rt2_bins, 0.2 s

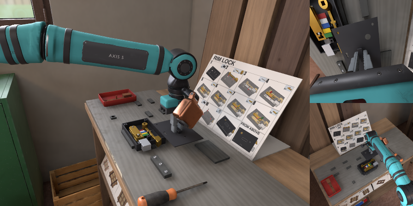R 801 -127 86, 0 0 -100, 100 4 0, 14. Camera 464 -708 478, 37 84 -41, 92 -40 0

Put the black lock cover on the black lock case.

0 110 146 127 128 128 128 255
